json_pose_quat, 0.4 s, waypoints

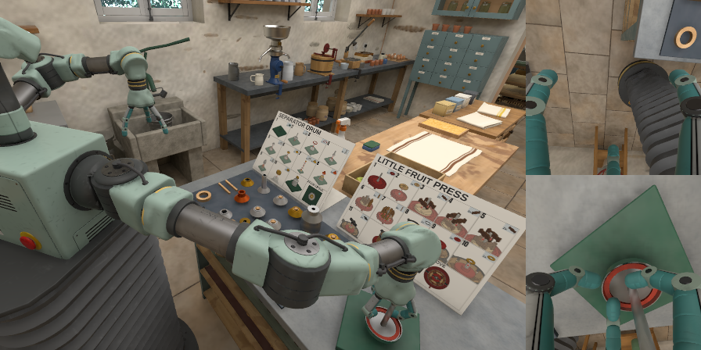R 147 -793 918, 0 0 -100, -96 -26 0, 32, tips 0 -24 132, 21 12 133, -20 12 133. L 496 90 1125, 0 0 -100, 0 -100 0, 142, tips 0 82 147, 71 -41 147, -71 -41 147. Base. Camera -293 -593 1550, 81 22 -55, 28 -96 4
{"right": {"position": [0.147, -0.793, 0.918], "rotation": [0.001, 0.795, -0.606, 0.002], "gripper": 0.032, "thumb": [0.000, -0.024, 0.132], "index": [0.021, 0.012, 0.133], "middle": [-0.020, 0.012, 0.133]}, "left": {"position": [0.496, 0.090, 1.125], "rotation": [0.001, -1.000, 0.000, 0.001], "gripper": 0.142, "thumb": [0.000, 0.082, 0.147], "index": [0.071, -0.041, 0.147], "middle": [-0.071, -0.041, 0.147]}, "base": [0.000, 0.000, 0.000]}

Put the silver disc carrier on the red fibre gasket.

{"right": {"position": [0.151, -0.789, 0.997], "index": [0.020, 0.012, 0.133], "middle": [-0.020, 0.011, 0.133]}, "left": {"rotation": [0.001, -1.000, 0.000, 0.000]}}
